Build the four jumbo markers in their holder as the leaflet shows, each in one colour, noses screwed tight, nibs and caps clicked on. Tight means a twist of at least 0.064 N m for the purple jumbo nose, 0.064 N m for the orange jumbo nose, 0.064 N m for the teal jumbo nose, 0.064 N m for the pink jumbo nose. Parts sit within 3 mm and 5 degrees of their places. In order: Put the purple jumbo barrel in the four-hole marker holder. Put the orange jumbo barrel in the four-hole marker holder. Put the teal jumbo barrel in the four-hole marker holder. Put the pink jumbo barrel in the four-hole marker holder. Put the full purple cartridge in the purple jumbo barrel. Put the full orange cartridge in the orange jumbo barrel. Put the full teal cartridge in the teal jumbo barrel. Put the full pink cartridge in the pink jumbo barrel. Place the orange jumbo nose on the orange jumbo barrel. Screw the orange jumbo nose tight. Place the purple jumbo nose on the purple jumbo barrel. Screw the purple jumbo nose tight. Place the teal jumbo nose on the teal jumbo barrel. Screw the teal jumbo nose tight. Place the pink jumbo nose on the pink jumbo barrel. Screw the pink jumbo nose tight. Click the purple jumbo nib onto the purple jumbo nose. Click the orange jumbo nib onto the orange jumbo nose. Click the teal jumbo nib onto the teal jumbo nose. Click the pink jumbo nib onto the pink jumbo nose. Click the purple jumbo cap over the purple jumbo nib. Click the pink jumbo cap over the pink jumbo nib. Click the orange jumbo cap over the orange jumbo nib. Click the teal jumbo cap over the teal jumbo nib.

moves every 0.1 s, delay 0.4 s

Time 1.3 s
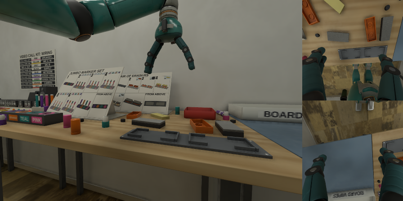C502 R592489287500600500410500544126t500425646i512574647m488574647e631464232 L515479354500600500590500456126t500575645i512426647m488426647e451453335 E527503

hold
R500497500 L500497500
R500490500e499491499 L500490500e500491498
R500482499501500500500e498483498 L500481499501500500500e500483497
R500476499e498477498 L499474499e500477496
R499472499e497474499 L499471499e501474495
R499474500e497475498 L500475500500500499500e502477496
R500479500500500499500e497477497 L501479500e500479496
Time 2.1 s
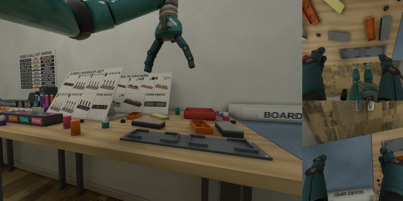C503 R592487286500600500410500544126t500425646i512574647m488574647e631464232 L515477354500600500590500456126t500575645i512426647m488426647e451453334 E527503

R500478500e497476496 L500478500e500476495
R500478500e497475494 L500477499e500474494
R500479500e496475494 L500479499e501476493
R500481500e496475494 L500482501e501477492
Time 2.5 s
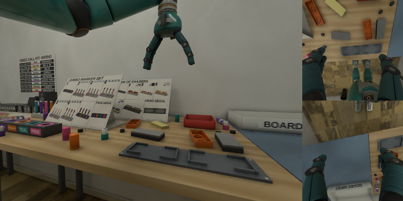C502 R591486285500600501410500544126t500425646i512574647m488574647e629464230 L515476353501600501590500456126t500575645i512426647m488426647e451453331 E527503

R500486501500500501500e496478492 L500488502500500501500e501479492
R501497501499500501500e497487494 L501498502499500501500e501488494
R501503501 L501503501
hold
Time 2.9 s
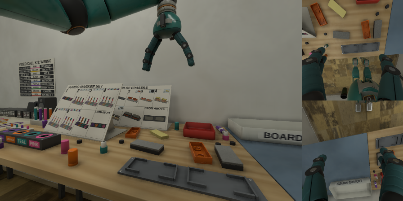C502 R591488284501600501410500544126t500425646i512574647m488574647e627464227 L514477351501600501590499456126t500575645i512426647m488426647e451454327 E527503

L500499500
hold
hold
R500499500 E505509
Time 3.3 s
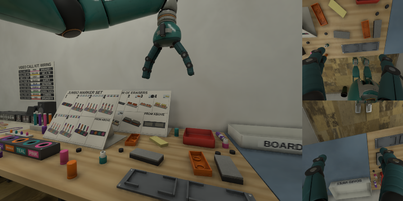C502 R590494283500600500410500544126t500425646i512574647m488574647e625465224 L514484351500600500590500456126t500575645i512426647m488426647e451455324 E527503

E517532
E532559
E541576
E539571
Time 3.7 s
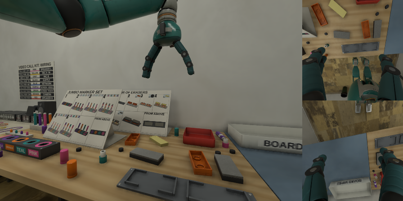C503 R590493283500600500410500544126t500425646i512574647m488574647e625465224 L514483351500600500590500456126t500575645i512426647m488426647e451455324 E527503

E526547
hold
hold
hold
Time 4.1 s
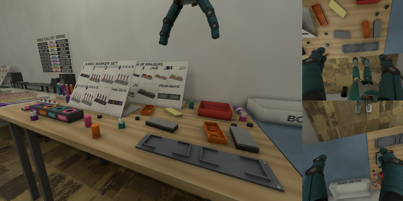C516 R597488270500600500417500556126t500425646i512574647m488574647e623459207 L530478348500600500583500444126t500575645i512426647m488426647e464449329 E534517

L500500500
hold
hold
B500500501
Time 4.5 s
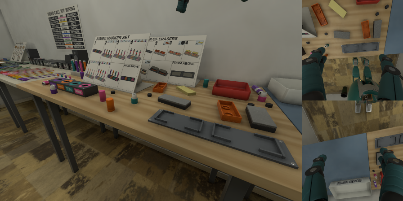C523 R599485264500600500421500561126t500425646i512574647m488574647e622457199 L538475346500600500579500439126t500575645i512426647m488426647e470447332 E538524

B503501507
B509503517
B515505530
B521507541
B526508551
B529510559
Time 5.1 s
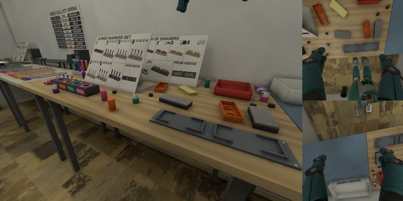C523 R599485264500600501421500561126t500425646i512574647m488574647e622457199 L538475346500600500579500439126t500575645i512426647m488426647e471447332 E538524

B532511566
B535512571
B537513575
B538514577
